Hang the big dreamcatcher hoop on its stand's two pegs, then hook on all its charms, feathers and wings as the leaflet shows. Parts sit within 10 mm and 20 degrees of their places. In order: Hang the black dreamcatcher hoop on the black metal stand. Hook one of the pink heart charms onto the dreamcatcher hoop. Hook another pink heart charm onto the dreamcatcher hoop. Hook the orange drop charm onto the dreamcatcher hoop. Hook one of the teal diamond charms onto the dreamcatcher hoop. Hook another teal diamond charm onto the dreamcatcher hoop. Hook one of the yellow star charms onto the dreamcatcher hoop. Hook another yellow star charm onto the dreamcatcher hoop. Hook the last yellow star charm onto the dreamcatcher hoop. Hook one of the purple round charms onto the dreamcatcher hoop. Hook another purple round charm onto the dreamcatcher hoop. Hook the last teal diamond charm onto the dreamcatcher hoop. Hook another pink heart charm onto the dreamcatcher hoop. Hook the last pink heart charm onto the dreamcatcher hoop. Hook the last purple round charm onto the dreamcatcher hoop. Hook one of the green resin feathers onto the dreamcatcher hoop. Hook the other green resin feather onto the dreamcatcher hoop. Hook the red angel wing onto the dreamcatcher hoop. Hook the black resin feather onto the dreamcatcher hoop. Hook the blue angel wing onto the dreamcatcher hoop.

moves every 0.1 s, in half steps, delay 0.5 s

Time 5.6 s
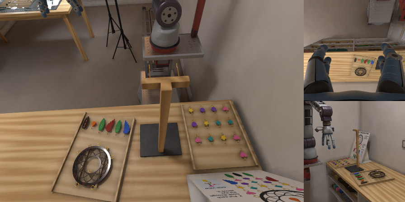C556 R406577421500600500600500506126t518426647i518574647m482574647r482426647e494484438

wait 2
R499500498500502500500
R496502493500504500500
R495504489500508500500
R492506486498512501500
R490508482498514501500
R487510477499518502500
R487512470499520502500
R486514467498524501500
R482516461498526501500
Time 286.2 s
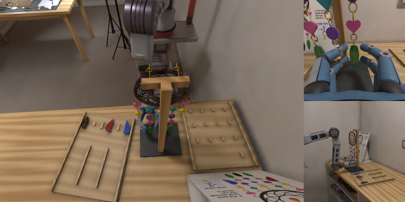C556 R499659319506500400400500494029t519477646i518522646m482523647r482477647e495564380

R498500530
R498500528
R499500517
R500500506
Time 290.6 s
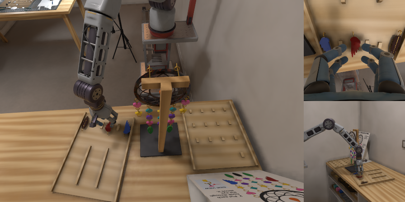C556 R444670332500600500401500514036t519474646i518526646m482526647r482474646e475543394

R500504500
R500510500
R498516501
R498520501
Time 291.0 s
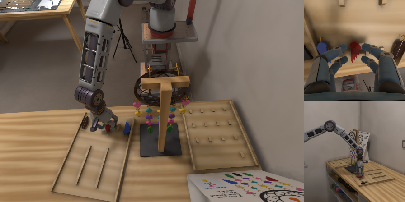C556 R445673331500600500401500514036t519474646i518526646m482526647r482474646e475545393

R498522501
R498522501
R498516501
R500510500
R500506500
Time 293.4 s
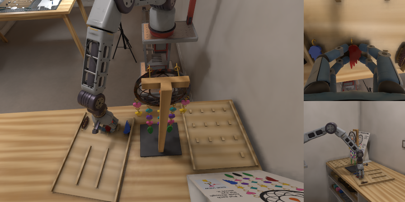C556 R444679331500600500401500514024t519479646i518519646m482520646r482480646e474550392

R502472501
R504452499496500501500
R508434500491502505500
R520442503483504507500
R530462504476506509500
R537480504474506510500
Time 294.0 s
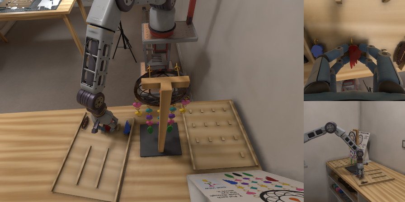C556 R444676331500600500401500514024t519479646i518519646m482520646r482480646e474548392

R540486507474506510500
R542490508474504510500
R545490510473504508500
R543490512473504506500
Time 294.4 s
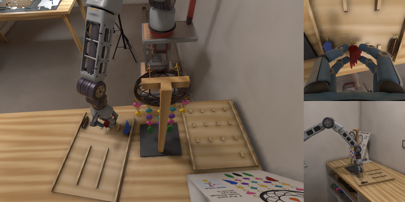C556 R448665331495599488401497517024t519479645i518519646m482520646r482480646e479535397

R542490517475506505500
R547486517475504506500
R549486517472502504500
R551480518471502502500
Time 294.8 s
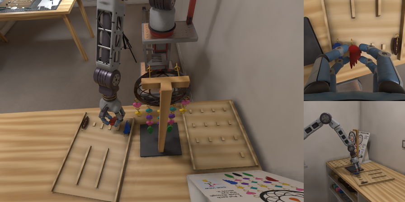C556 R456662332487595470402494521023t519479645i518519646m482520646r482480646e485526401

R553480518471502502500
R557476516471500500500
R562476513471500500500
R571472506470498498500
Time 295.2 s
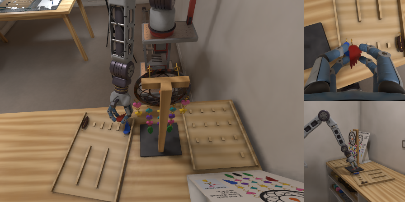C556 R465659335483586453403494525023t519479645i518519646m482520646r482480646e490520403

R580470501472496498500
R585470498472494496500
R588470495474494495500
R585470491474494495500
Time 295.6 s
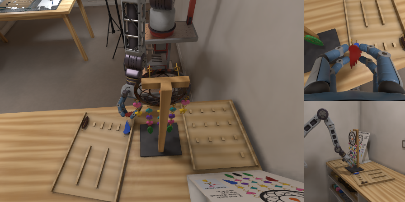C556 R477654338482575436404499527023t519479645i518519646m482520646r482480646e496517404

R583464490474492497500
R581462493472492496500
R581458493470494496500
R581462499472494496500
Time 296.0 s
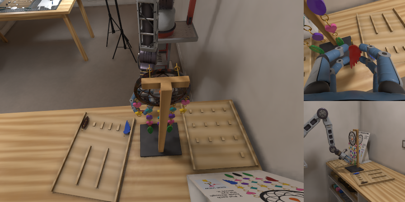C556 R494648337486561422403506523023t519479645i518519646m482520646r482480646e506516403

R582466501474494497500
R576478490480494497500
R569488473487496498500
R550490471491498498500
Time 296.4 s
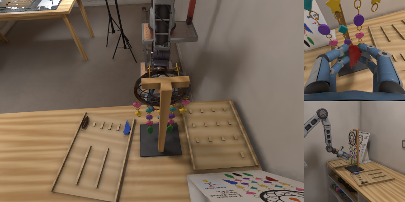C556 R512639335491545411402513516023t519479645i518519646m482520646r482480646e517517401

R531490478491498498500
R512492486
R503498491
R501500496
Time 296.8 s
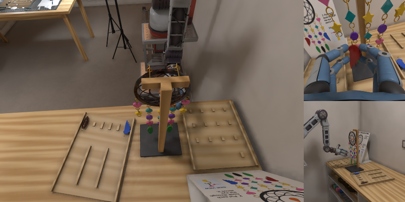C556 R527634332495532405402517511023t519479645i518519646m482520646r482480646e529519400

hold
hold
hold
R500502494
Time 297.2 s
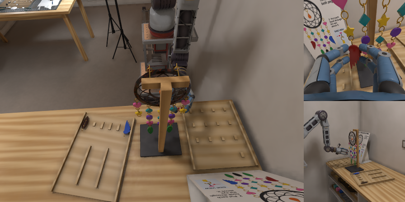C556 R532632329496529404402518509023t519479645i518519646m482520646r482480646e532520400

R500504487
R500504487
R501504489
R501504489t500503500i500496499m500492497
R501504489
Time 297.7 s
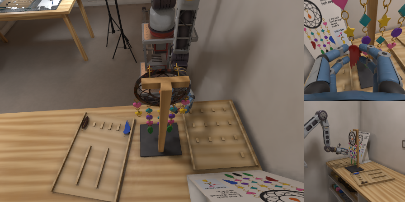C556 R532632328496529404402518509023t519479645i518519646m482520646r482480646e532520400

R500502492
R500502494
R499502496
R499504498
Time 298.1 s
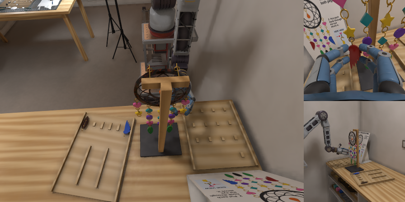C556 R532633326496529404402518509023t519479646i518519646m482520646r482480646e532522399

R499506498494500502500
R499506498488498503500
R499508498487498504500
R498508499486498502500
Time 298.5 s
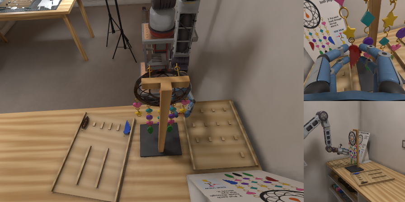C556 R532634324496529404402518509023t519479646i518519646m482520646r482480646e532522398

hold
R498502501496498501500
hold
hold
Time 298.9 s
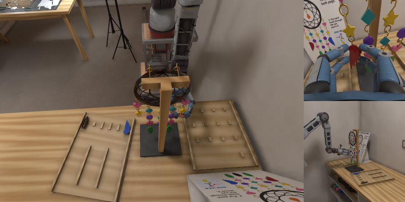C556 R532635324496523403402516507023t519479646i518519646m482520646r482480646e532526395

hold
R502500501
R505500503
R507500502
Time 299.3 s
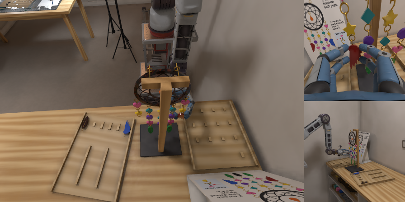C556 R531635324497519402401516506023t519479646i518519646m482520646r482480646e532529393

R505500503
hold
hold
hold
Rt500502499i500498500m500496499r500504499
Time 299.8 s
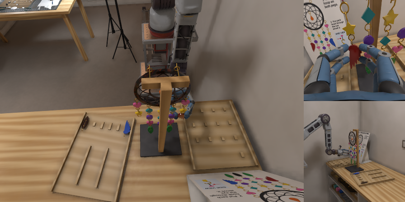C556 R532635324497519402401516506023t519479646i518519646m482520646r482480646e533529393

Rt500501500i500499500m500499500r500501500
Rt500499500i500501500m500501500r500499500
hold
Rt500498500i500501500m500501500r500499500
Ri500502500m500501500r500499500
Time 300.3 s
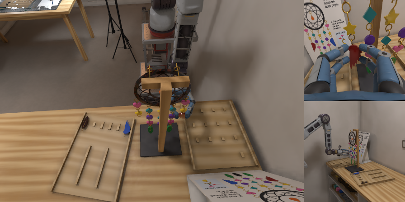C556 R533635324497519402401516506023t519479646i518519646m482520646r482480646e533529393

Rt500497500i500503500m500503500r500497500
Rt500498500m500502500r500498500
Ri500502500m500502500
Rt500499500i500502500m500502500r500499500
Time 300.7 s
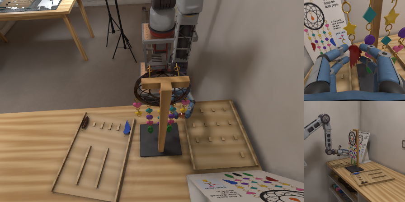C556 R533635324497519402401516506026t519478646i518520646m482521646r482478646e533529393

R501500502r500499500
R501500504i500502500
R501500510
R501498516
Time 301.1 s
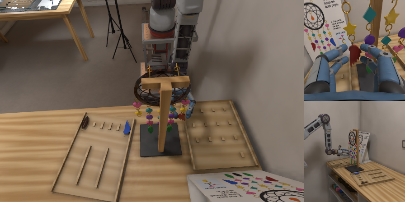C556 R533635324497519402401516506031t519476646i518523646m482523646r482476646e533529393

R501498523
R500498527
R499498532
R500496534
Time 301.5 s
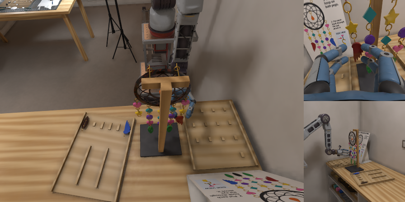C556 R533635325497519402401516506034t519475646i518525646m482525646r482475646e533529393

R500496527
hold
hold
hold
